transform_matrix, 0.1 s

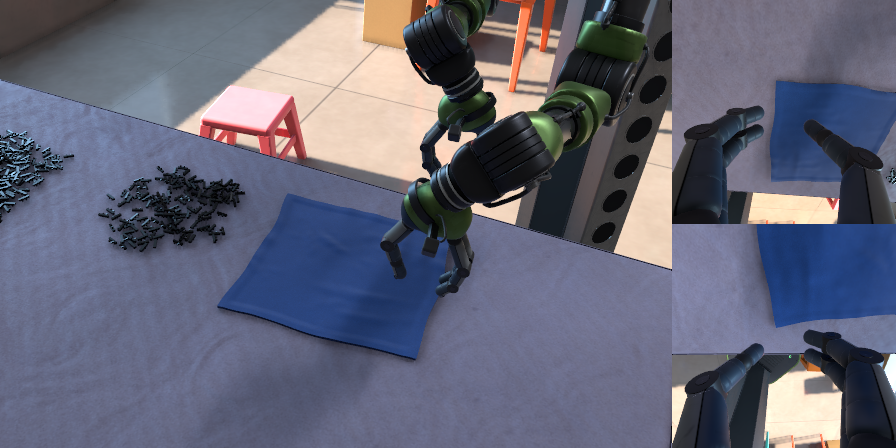R 388 238 885, 4 -3 -100, 79 -61 5, 43, tips 0 -31 146, 12 29 146, -12 29 146. L 553 459 887, 4 -4 -100, 79 -62 6, 44, tips 0 31 146, 12 -30 147, -12 -30 147. Camera 927 1075 1536, -29 -73 -62, -94 35 3
right matrix: 0.616 0.787 0.042 0.388 0.788 -0.615 -0.034 0.238 -0.001 0.054 -0.999 0.885; gripper: 0.043; thumb: 0.000 -0.031 0.146; index: 0.012 0.029 0.146; middle: -0.012 0.029 0.146
left matrix: 0.617 0.786 0.044 0.553 0.787 -0.616 -0.035 0.459 0.000 0.057 -0.998 0.887; gripper: 0.044; thumb: 0.000 0.031 0.146; index: 0.012 -0.030 0.147; middle: -0.012 -0.030 0.147

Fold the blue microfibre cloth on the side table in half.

right matrix: 0.616 0.787 0.042 0.388 0.788 -0.615 -0.034 0.239 -0.001 0.054 -0.999 0.856; gripper: 0.044; index: 0.012 0.030 0.147; middle: -0.012 0.030 0.147
left matrix: 0.617 0.786 0.044 0.553 0.787 -0.616 -0.035 0.459 -0.001 0.056 -0.998 0.857
